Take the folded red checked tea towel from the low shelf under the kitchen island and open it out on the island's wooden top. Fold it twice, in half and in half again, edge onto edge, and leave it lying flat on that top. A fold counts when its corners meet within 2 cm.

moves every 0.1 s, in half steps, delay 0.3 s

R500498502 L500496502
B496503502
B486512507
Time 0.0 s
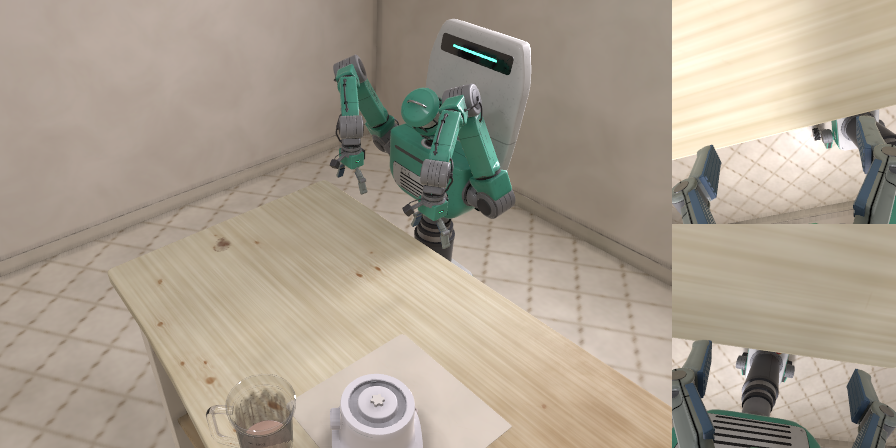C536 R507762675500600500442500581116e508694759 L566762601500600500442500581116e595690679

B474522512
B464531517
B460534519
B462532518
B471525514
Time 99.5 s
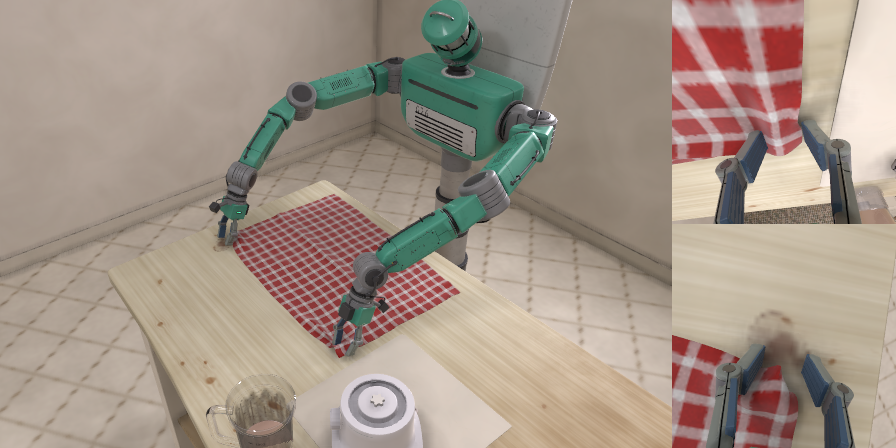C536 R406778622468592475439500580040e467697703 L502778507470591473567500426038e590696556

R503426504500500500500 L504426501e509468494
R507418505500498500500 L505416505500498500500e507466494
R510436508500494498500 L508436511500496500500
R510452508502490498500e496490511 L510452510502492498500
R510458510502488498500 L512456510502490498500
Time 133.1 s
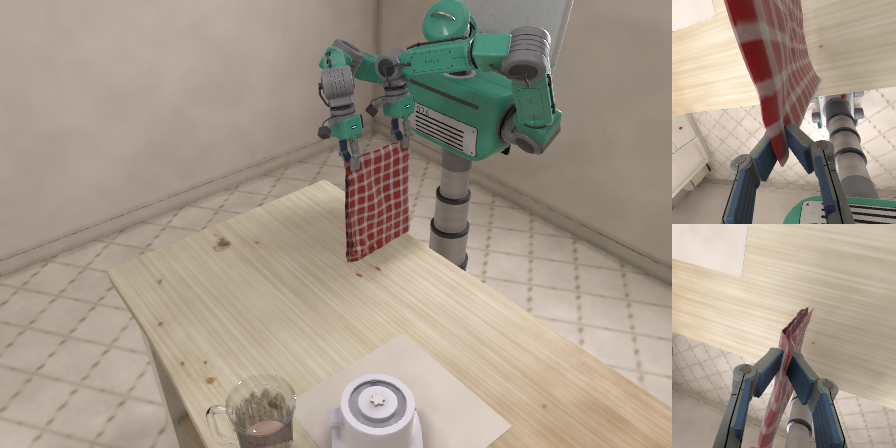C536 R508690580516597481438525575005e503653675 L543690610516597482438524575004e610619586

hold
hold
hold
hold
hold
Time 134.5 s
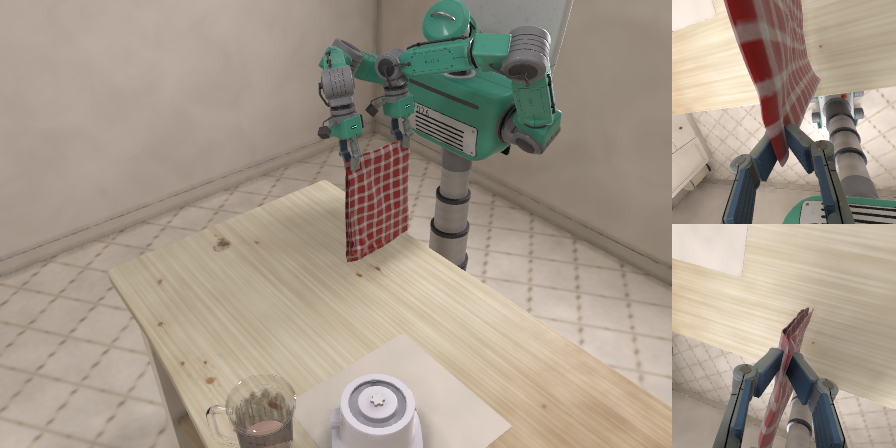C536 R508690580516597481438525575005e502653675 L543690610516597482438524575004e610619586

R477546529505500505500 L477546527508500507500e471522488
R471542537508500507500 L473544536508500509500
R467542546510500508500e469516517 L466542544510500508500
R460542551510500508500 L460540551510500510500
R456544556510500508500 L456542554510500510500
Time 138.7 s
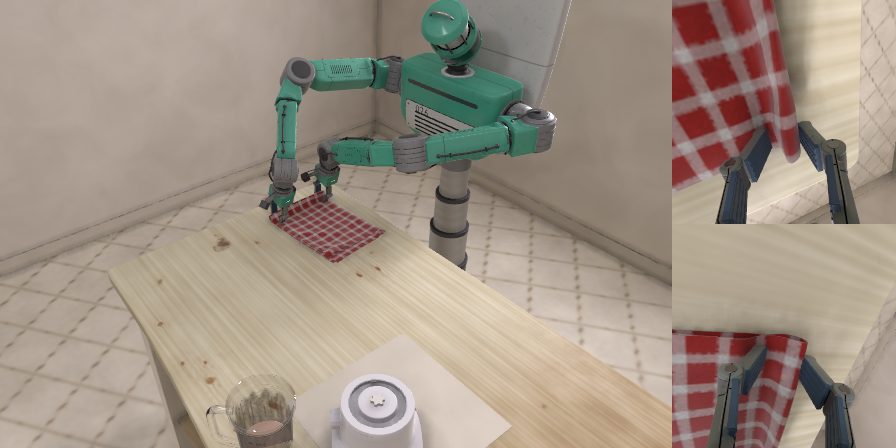C536 R445777651479595525438468572037e465678708 L480777682480595525438467571039e551698614

R487462517 L487462517
R504442499503500504504e503476505 L504444501503500504505e504478489
R521416481495502497500e502464512 L521416481493502497500e505454474
R532404469490502492506e503458516 L532404467491502494506
R539420461488502490500e506466509 L539420459488502490500
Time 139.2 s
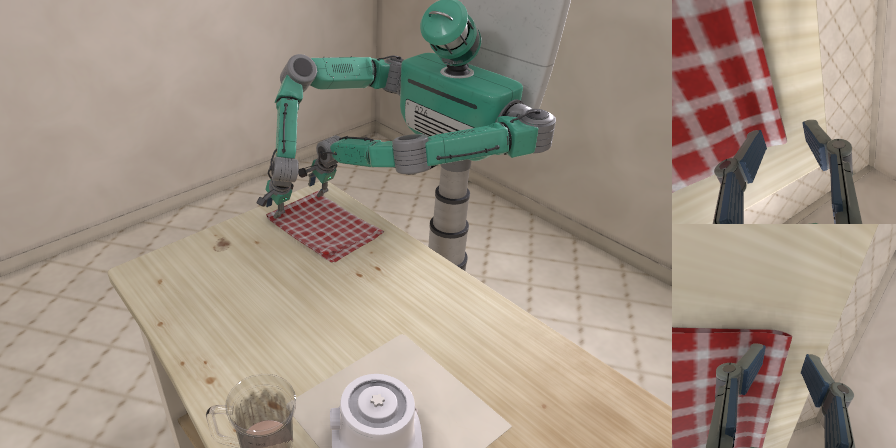C536 R441772656472590534441456568040e467675706 L476771686472590535441456568040e551698613

R542450458488502490500e505486497 L542450457487502488500
R544478454488502490500e505504485 L546478456487502488500
R543490452488500490500e505510483 L545492452487500488500
R549498451490500490500e506514478 L549500449488500490500
R555500448488500490500e507516474 L553500448488500490500
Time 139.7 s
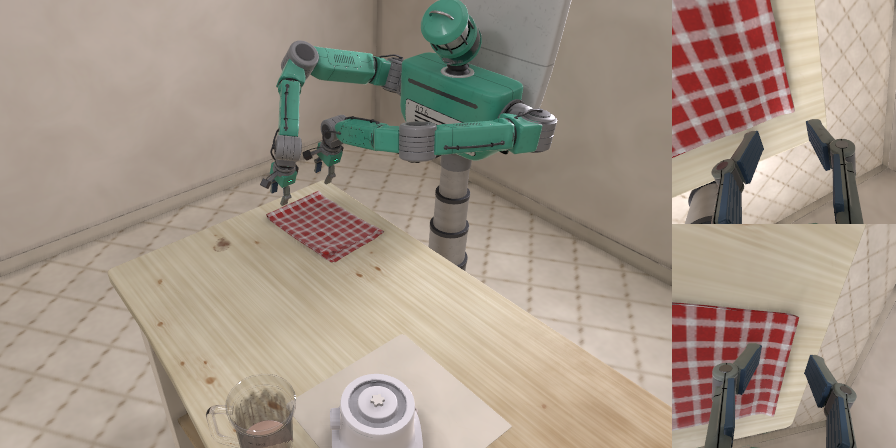C536 R449755648478594527440465572046e468665709 L483754679477593527440464572046e554684604

R560500443488500490500e510516469 L558500443487500488500
R561502440488498490500e512518467 L561502440487500488500
R564502436488498490500e515520462 L564504436487498488500
R570504432487498488500e516524460 L568506433487498488500
R573508430487498488500e520526457 L573508430487498488500
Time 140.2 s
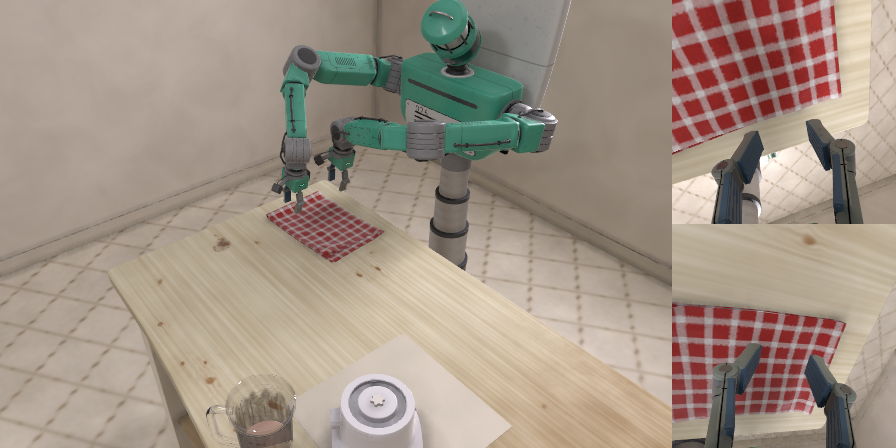C536 R462755633487598516437479575046e470667703 L497754664487598516437479575046e558678595

R576510425485498489500e523528454 L575510427487498488500
R580512422485498489500e528534447 L578514424487498488500
R578512424488498490500e530536449 L576514425487498488500
R551508453492498493500e521526465 L551510451490498492500
R521502483 L521504481
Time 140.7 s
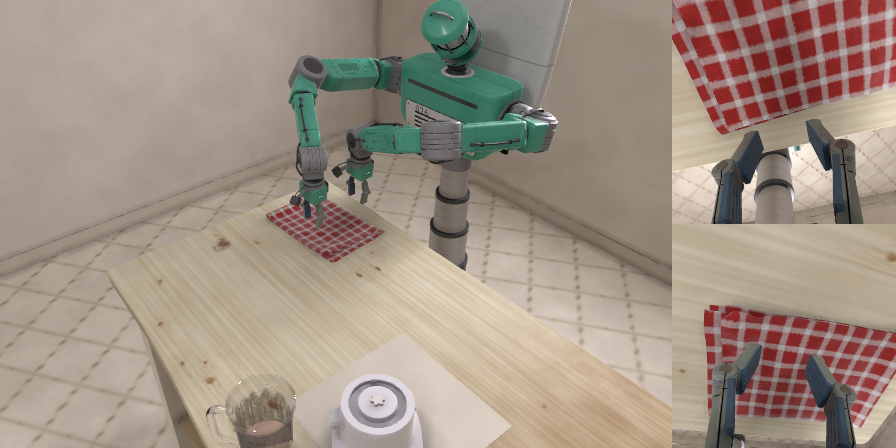C536 R480758615497600505435494575046e475672693 L514757646495600506435493575046e566672583

hold
hold
L501496504
hold
R502496500
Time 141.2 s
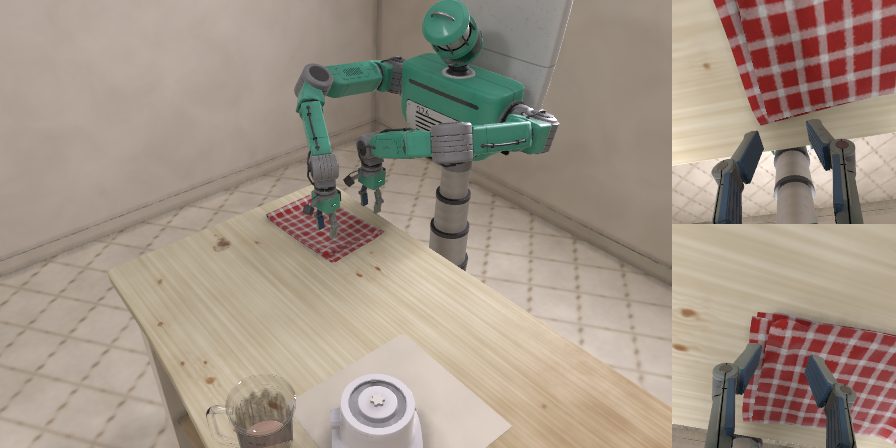C536 R489759606501600501434500575046e479676686 L523759638500600500434500575046e571670577

hold
R502498500
hold
hold
hold
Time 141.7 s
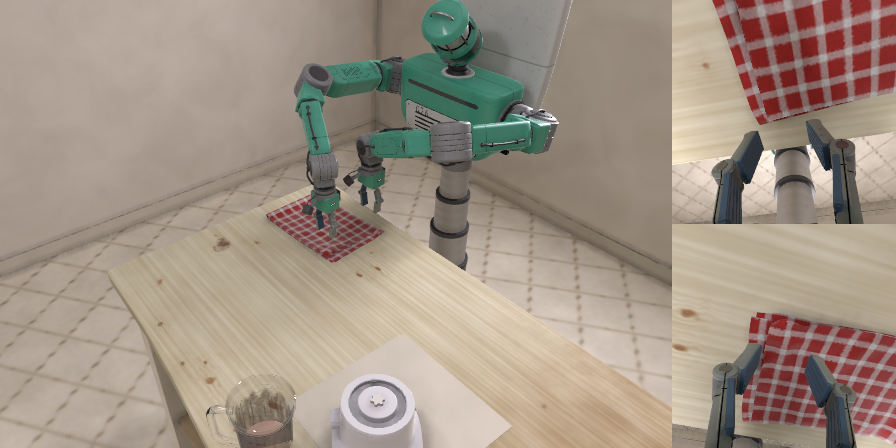C536 R488759606501600500434500575046e479676686 L522759638500600500434500575046e571670577

R500506490498518500500 L500508502
R499516478498536500500 L499520504
R498524472498546498500 L499526504
R498524472498546498500 L499526504
R498524472496546501500e517532476 L499526504
R499522474496546501500 L499526504
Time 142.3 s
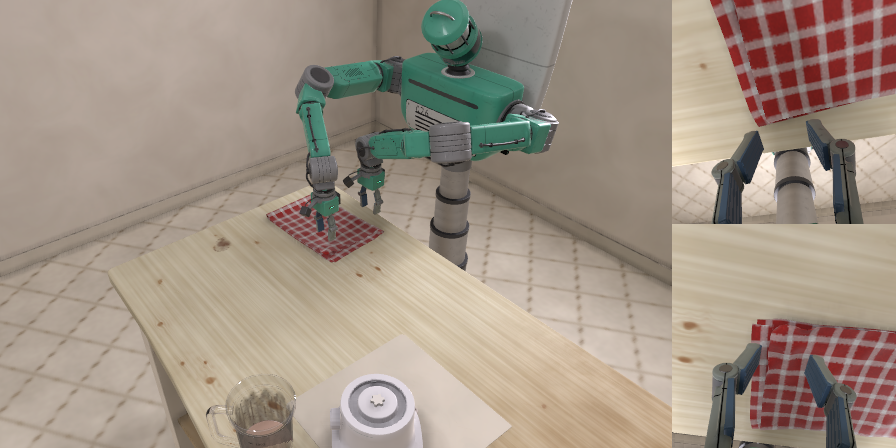C536 R488761604501600500443501582046e481677684 L522761638500600500434500575046e570671578

R499522474496546501500 L497524505
R498522472498546500500 L499526504
R498522472498546500500 L499524504
R497520474496542501500 L499522504e494526501
R499512486496528501500 L499514504
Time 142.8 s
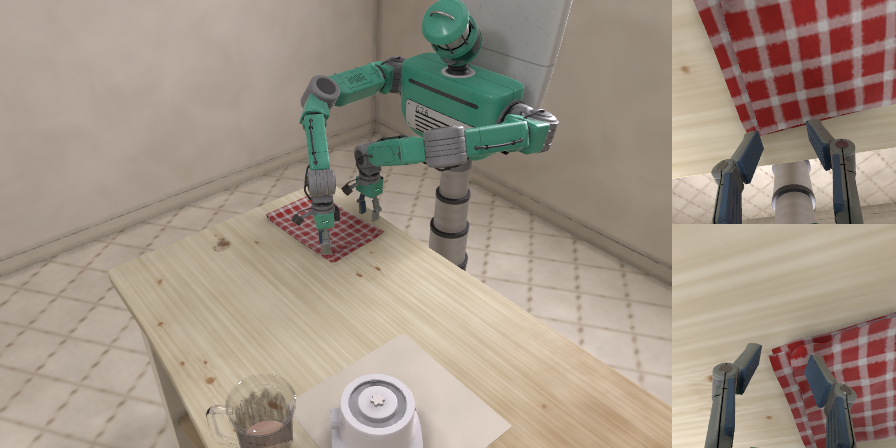C536 R487768597501600497481503598046e485683678 L521768639500600500434500575046e568675580

hold
hold
hold
hold
hold
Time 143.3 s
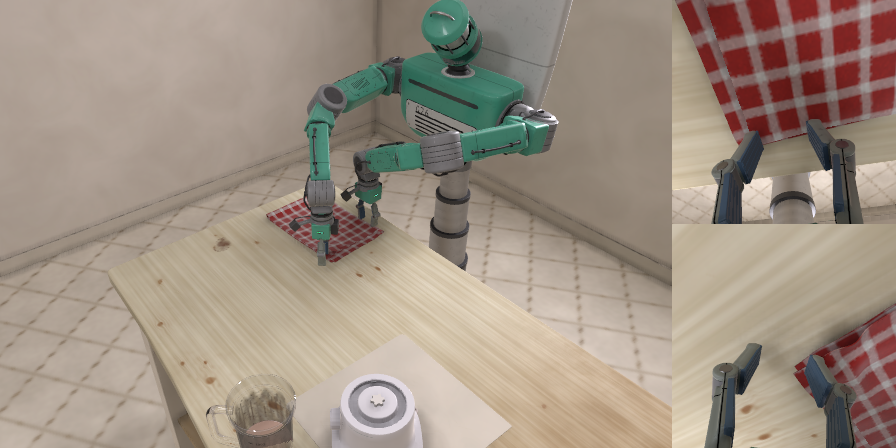C536 R486773591500600495510505599046e490687673 L520773640500600500434500575046e566679581

L502496498
hold
hold
R502498502
hold
hold
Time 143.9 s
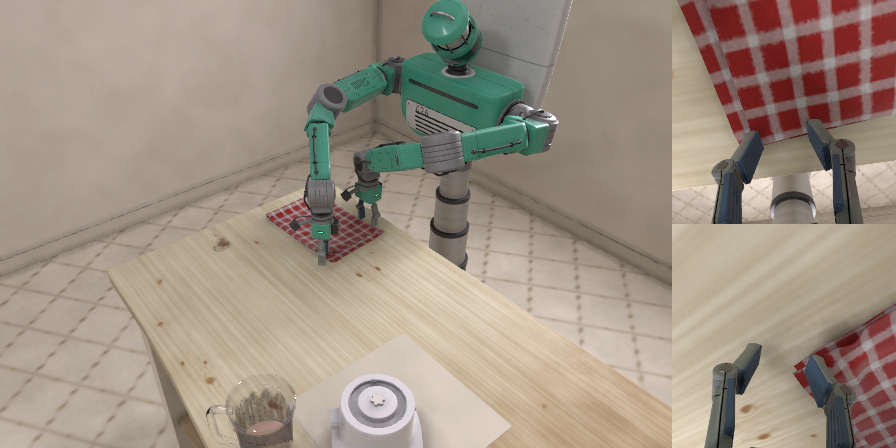C536 R486773591500600495510505599046e490687673 L520773639500600500434500575046e566679580

R502504502 L502506502
R502512502 L502512502
R503518504 L500516502
R501516504 L500516502
R500516502 L503516504
R500514502 L503514504
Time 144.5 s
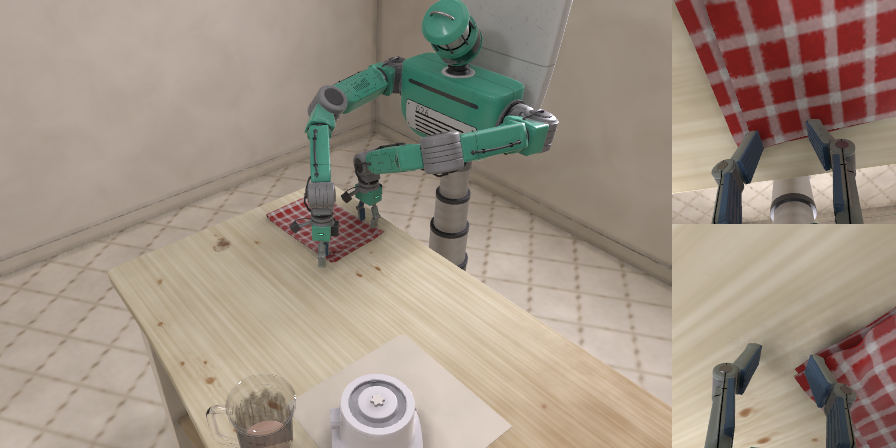C536 R486775591500600495510505599046e490688673 L521775639500600500434500575046e566680581

R503508504 L502508502
hold
R502500502
R502500502
hold
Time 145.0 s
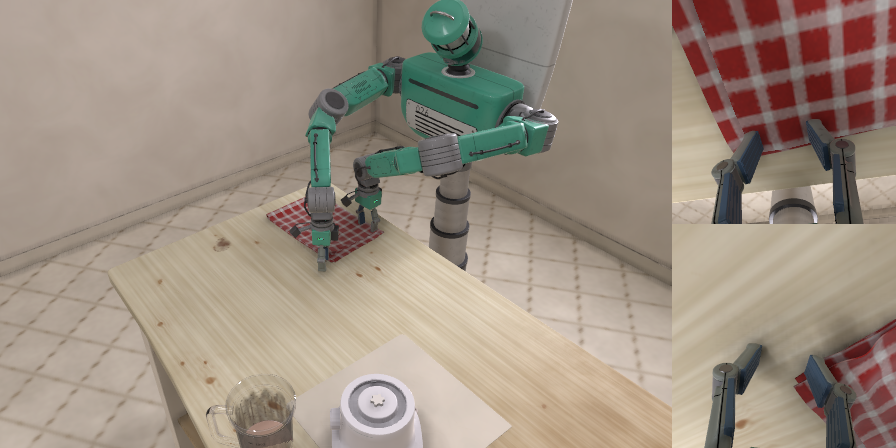C536 R486778591500600495510505599046e491691672 L520778639500600500434500575046e565682581

R506500499e505516495 L504500499
R511500496500500500500e509520492 L508500498
R515500493 L511500496
R516500490 L513500495
R514500491 L513500493
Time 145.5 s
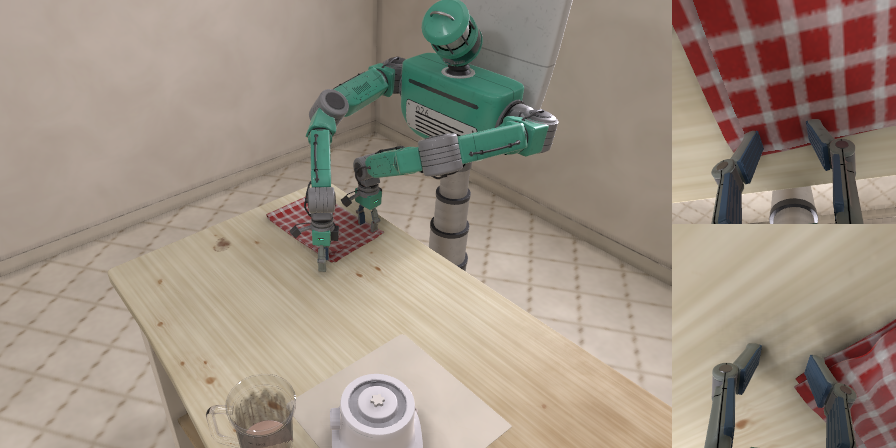C536 R486779591499600496510505599047e491691672 L521778639500600500434500575046e565682581

R515500493 L511500494
R515500493 L511500494
R516500490 L511500496
R516500490 L511500496
R515500493 L511500496e508508488
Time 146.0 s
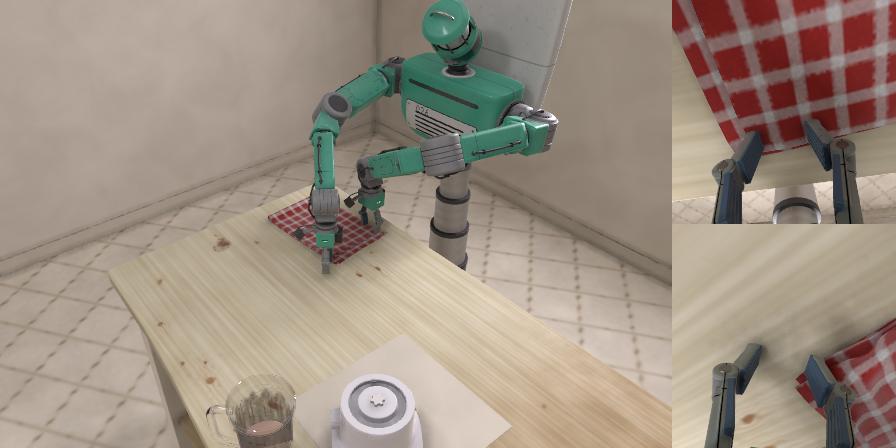C536 R489779589500600496510504599047e494693670 L523778638500600500434500575046e566681580

hold
R506500499 L506500499
hold
hold
R503496504484500503500
